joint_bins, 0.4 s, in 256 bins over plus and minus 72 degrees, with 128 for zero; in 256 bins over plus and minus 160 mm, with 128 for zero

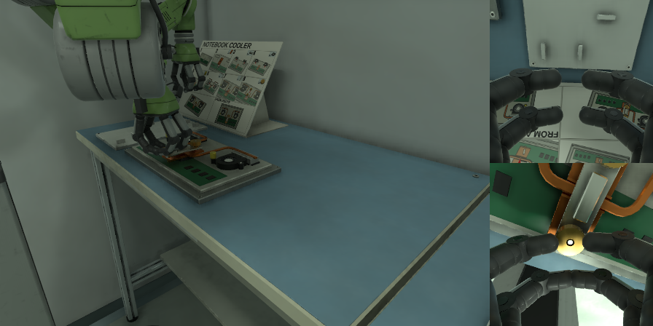R joints -61 -39 49 91 132 128 -101, 219 25 37, 4 -4 -100, 43 -90 5, 18, tips 18 -17 131, 18 17 130, -18 5 129, -18 -5 129. L joints 17 -1 31 87 113 156 7, 463 317 106, 0 0 -100, -2 100 0, 15, tips 18 15 130, 18 -16 131, -18 -15 130, -18 15 130. Torso joints 839. Base. Camera -62 -585 283, 59 70 -39, 76 -65 -1

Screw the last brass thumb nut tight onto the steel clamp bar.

129 137 112 139 133 125 220 8 128 128 128 128 128 128 128 128 128 128 128 128 128 128 128 128 128 128 128 31 128 128 128 128 128 128 128 128 128 128 128 128 128 128 128 128
